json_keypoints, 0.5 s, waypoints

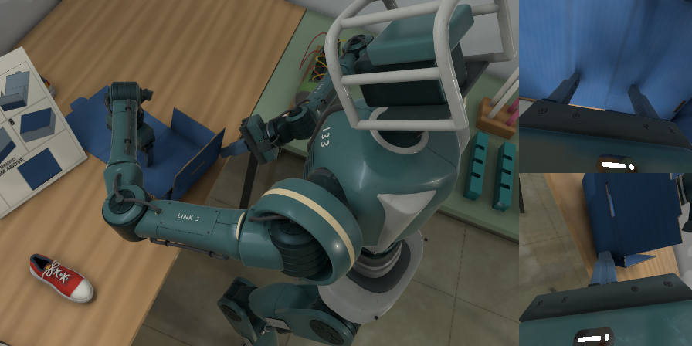R 359 5 860, 60 53 -60, 68 4 73, 0. L 546 137 815, -1 0 -100, -100 -5 1, 88. Base. Camera -32 585 1838, 25 -50 -83, -78 -61 13
{"right": {"points": [286.9, -58.8, 931.6, 352.3, 4.3, 852.6, 366.0, 5.1, 867.2]}, "left": {"points": [547.0, 137.1, 935.2, 492.1, 134.6, 815.6, 599.8, 139.9, 814.7]}, "base": [0.0, 0.0, 0.000]}

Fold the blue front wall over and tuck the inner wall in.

{"right": {"points": [283.6, -35.7, 932.0, 357.0, 17.2, 852.6, 370.1, 17.9, 867.7]}, "left": {"points": [545.6, 137.8, 921.1, 491.8, 135.2, 801.1, 599.4, 141.3, 801.2]}, "base": [0.1, 0.0, 0.000]}
